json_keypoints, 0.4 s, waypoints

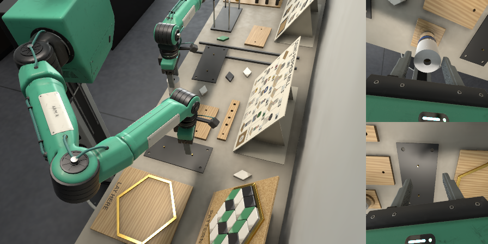R 499 -255 130, 0 0 -100, 0 -100 0, 60. L 393 19 176, 0 0 -100, -3 -100 0, 61. Base. Camera 661 -842 975, -18 62 -77, 98 17 -10
{"right": {"points": [498.8, -254.9, 249.7, 498.4, -214.8, 129.8, 498.7, -294.6, 129.6]}, "left": {"points": [392.7, 18.5, 295.8, 391.4, -21.3, 175.6, 393.9, 59.2, 175.9]}, "base": [0.0, 0.0, 0.000]}

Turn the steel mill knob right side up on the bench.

{"right": {"points": [510.9, -259.2, 246.0, 516.9, -220.9, 125.6, 512.6, -300.7, 126.6]}, "left": {"points": [393.5, 20.2, 311.9, 392.1, -19.6, 191.8, 394.7, 60.9, 192.1]}, "base": [-0.1, -0.1, 0.000]}
